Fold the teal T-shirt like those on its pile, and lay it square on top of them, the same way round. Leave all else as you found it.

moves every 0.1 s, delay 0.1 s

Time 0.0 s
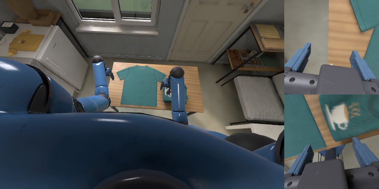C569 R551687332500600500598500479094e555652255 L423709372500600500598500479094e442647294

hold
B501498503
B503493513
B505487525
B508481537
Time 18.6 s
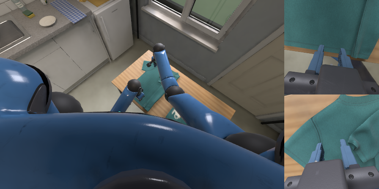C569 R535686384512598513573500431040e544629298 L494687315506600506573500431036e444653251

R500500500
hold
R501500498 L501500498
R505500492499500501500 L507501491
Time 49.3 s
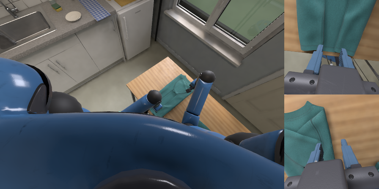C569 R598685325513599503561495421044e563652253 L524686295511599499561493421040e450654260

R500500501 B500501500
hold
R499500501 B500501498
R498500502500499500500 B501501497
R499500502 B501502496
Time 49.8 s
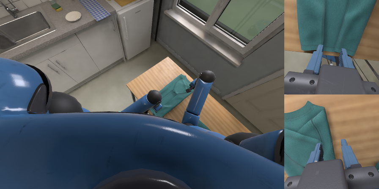C569 R598685326513599503561494421044e563652253 L524686295511599499561493421040e450654260

R499500503500499500500 B500502494
R497500504500498500500 B500502493
R497499504500498500500 B500503492
R497499505500498500500 B501504491
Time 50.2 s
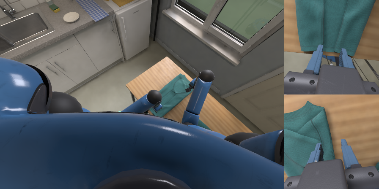C569 R597685327513599503562494422044e563652254 L524686295511599499561493421040e450654260

R496499506500498500500 B501504489
R496499507500498500500 B501504488
R496500507500498500500 B500505487
R495500507500497500500 B501505486
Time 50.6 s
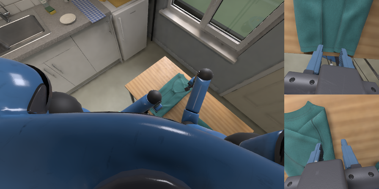C569 R596685330513599503565494424044e563651256 L524686295511599499561493421040e450654260

R494500507500497500500 B501505485
R494500508500497500500 B501506484
R494500509500496500500 B501507483
R493499510500496500500 B501507482
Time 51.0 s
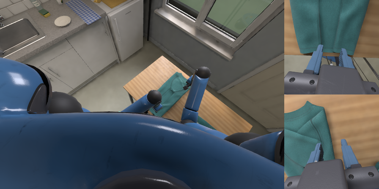C569 R594685333512599504568494427044e563651258 L524686295511599499561493421040e450654260

R493499510500497500500 B501507481
R493500509500496500500 B501507481
R492500509500496500500 B501507480
R491500510500496500500 B501508479
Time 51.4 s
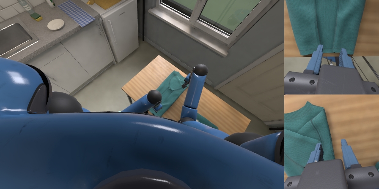C569 R591685337512599504572494431044e563650261 L524686295511599499561493421040e450654260

R491499510501496500500 B501508478
R490499511501496500500 B501508478
R490500511500495500500 B501508477
R491500511500495500500 B502509477
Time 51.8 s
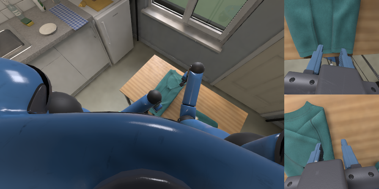C569 R587685342512599506576494436044e562649264 L524686295511599499561493421040e450654260

R490500510500496500500 B502509477
R489500510500496500500 B501509476
R489499511500495500500 B501509475
R489499510500495501500 B502509475
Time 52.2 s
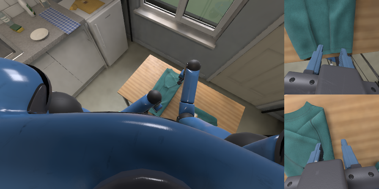C569 R582685347512599506581494441044e562648267 L524686295511599499561493421040e450654259

R488500509500495501500 B502509476
R488500510500495500500 B501509476
R488500510500495500500 B501509476
R488499509500495500500 B501509475
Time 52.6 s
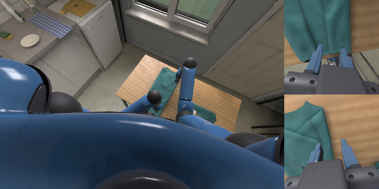C569 R577685351511599507585494448044e560647270 L524686295511599499561493421040e450654260

R488499509500495500500 B502509476
R488499509501496500500 B502509476
R488500509501496500500 B501509476
R488501508500495500500 B501508477
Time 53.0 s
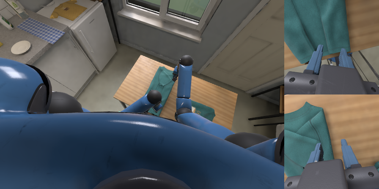C569 R572685356511599508589494454044e559646274 L524686295511599500561493421040e450654260

R488499507500495500500 B501508477
R488499507500496500500 B501508478
R489500507500496500500 B501508478
R488500507500496500500 B502508479
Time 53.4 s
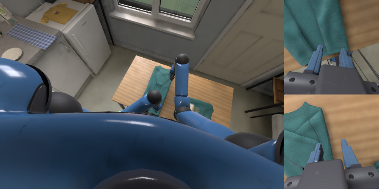C569 R566685359510599509591494460044e558645276 L524686295511599499561493421040e450654260

R489500506500496501500 B502508479
R489500506500496501500 B501508480
R489499506500496500500 B501507481
R490499505500496500500 B501507482
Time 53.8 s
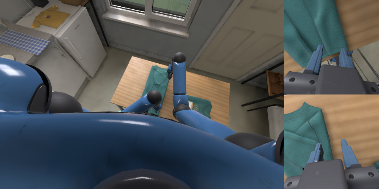C569 R562685362509599509594494466044e556644278 L524686295511599499561492421040e450654259

R491500504500497500500 B501506483
R491500504500497500500 B501506484
R491499504500497500500 B501505485
R492500504500497500500 B501505486
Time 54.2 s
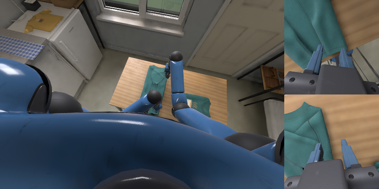C569 R557685364509599509595494471044e555643280 L524686295511599499561493421040e450654260

R493500503 B500505487
R493499502500498500500 B500505488
R493499502500498500500 B501504489
R494500502500498500500 B501504490
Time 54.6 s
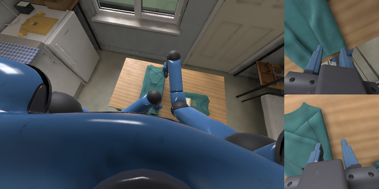C569 R554685365509599510596494474044e553642281 L524686295511599499561493421040e450654260

R496501502500498500500 B500503491
R496500502 B500503493
R497499501501499500500 B501502494
R497499501 B500502495
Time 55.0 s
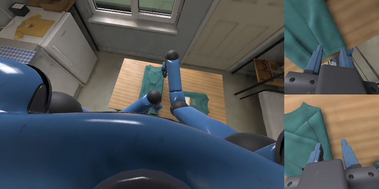C569 R552685366509599510597494477044e553642282 L524686295511599499561493421040e450654259

R498500501500499500500 B500501496
R499500500
hold
hold
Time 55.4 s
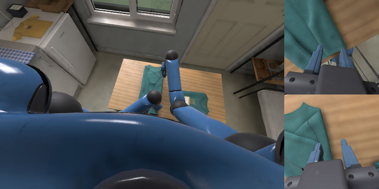C569 R551685367509599510597494478044e553642282 L524686295511599499561493421040e450654260

R500500501500497500500 L496500506501502500500
R500500503499494500500 L492500512501503501500
R500499504499492500500 L490500515501504501500
R500499504499490500500 L490499517502505501500
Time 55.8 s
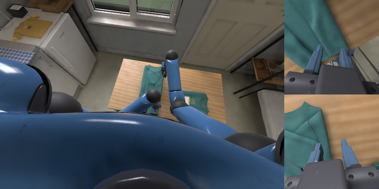C569 R551685367508599510598494483044e552641283 L522686297511599500559493420040e450654260

R501501504499489500500 L489500520503506501500
R501501505499489500500 L488500523503506502504
R500500505499488500500 L488499525503506502500
R500500505499487499500 L489498527503507501500
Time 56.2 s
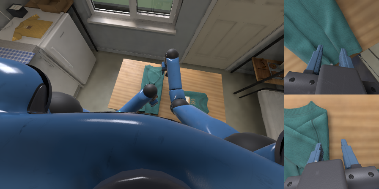C569 R551686369506599510600494499044e553640285 L517686306509600502552497415040e451654260

R500500505499486499500 L488499528503508502500
R500500505499485500500 L488499529503508502505
R499500506498485500500 L489499530503508502500
R499500506498485500500 L491500530503508502497
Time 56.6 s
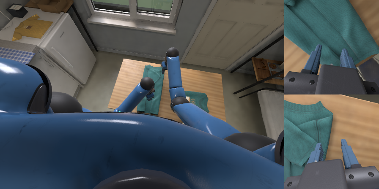C569 R551686372505599509598493520044e553639287 L512685318508600505541502409046e454654263

R499500505499484500500 L493500531504508502500
R500500505499483500500 L493501531504509502500
R499500505499483500500 L494500532504509502500
R499500505498484500500 L495500533504508502500
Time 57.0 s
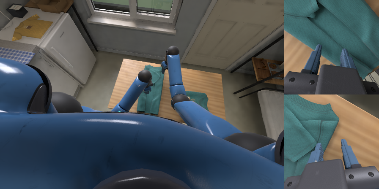C569 R551686374503600508590494544044e553637290 L509686332506599509529507405044e457653268

R499501505498484499500 L498499533502508502500
R499501505499484499500 L500499533500509502500
R498502504499485500500 L501500533499509501500
R498502504498485500500 L501501532499508501500
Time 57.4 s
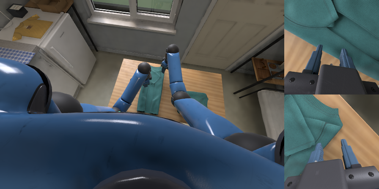C569 R550686376502600506576494565044e553634293 L507685347504599511516510402043e462651277

R498502505498485500500 L501502531498508502500
R497502505499485500500 L501503531498508502500
R498503504499486500500 L502503532498507501500
R498502504499486500500 L503503531498507501500
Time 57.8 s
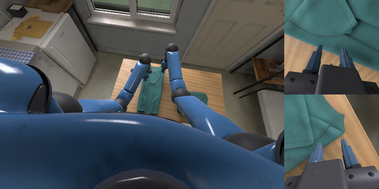C569 R549688378501600504559496581044e553632296 L508687361503600507503507400043e468647289

R498502504499487500500 L503503529498507501500
R497503503499488500500 L503504528498507501500
R497502503499488499500 L503504527499506501500
R498502503499489499500 L503503525499506501500
